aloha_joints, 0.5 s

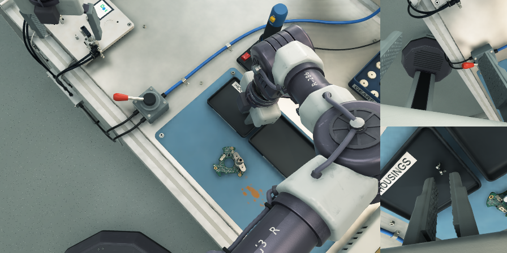R joints 92 49 -123 78 -58 13 13, 515 -392 13, -3 10 -99, -95 -31 0, 17. L joints 103 -14 -119 34 -83 34 137, 620 -10 198, 0 0 -100, 0 -100 0, 104. Torso joints 753. Camera 209 -266 862, 31 1 -95, 3 -100 0
[1.804, -0.248, -2.075, 0.585, -1.447, 0.589, 2.383, 1.00, 1.605, 0.860, -2.138, 1.355, -1.018, 0.228, 0.219, 0.16, 0.753]

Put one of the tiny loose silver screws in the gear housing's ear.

[1.804, -0.249, -2.076, 0.584, -1.447, 0.590, 2.382, 1.00, 1.583, 0.858, -2.136, 1.342, -1.003, 0.227, 0.219, 0.12, 0.753]
